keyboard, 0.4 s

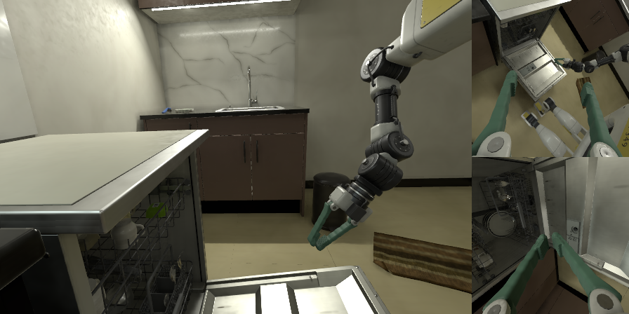R 205 395 537, -62 79 -2, 79 62 2, 8. L 210 -208 52, -19 73 66, 73 -34 59, 124. Camera 952, -1 25 97, 100 4 0

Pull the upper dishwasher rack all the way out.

R> a86 r45 s1 e1 j5 z6
